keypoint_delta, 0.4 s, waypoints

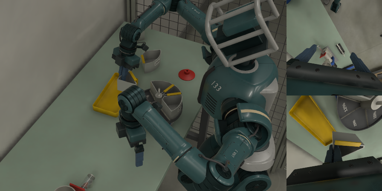R -76 1214 1323, -18 97 -17, 72 1 -69, 3. L -24 1043 826, 0 100 0, 34 0 -94, 110. Base. Camera 1390, 1 71 71, 100 -1 0

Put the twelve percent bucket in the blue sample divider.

R581498528505500499497500504 L500500500 B500500500
